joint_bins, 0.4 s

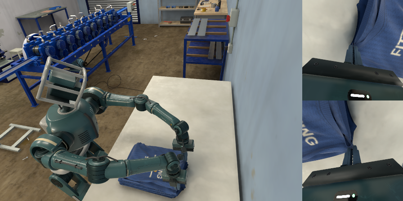R joints 102 13 -120 53 -65 69 124, 632 -126 903, 13 5 -99, 99 -1 13, 4. L joints 91 5 -99 39 -80 74 -58, 648 55 899, 14 -14 -98, -99 1 -14, 2. Torso joints 344. Base. Camera 709 -660 1817, -25 77 -58, 96 26 -7

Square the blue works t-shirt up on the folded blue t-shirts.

128 128 128 128 127 127 128 0 128 127 127 127 127 127 128 7 128 128 128 128
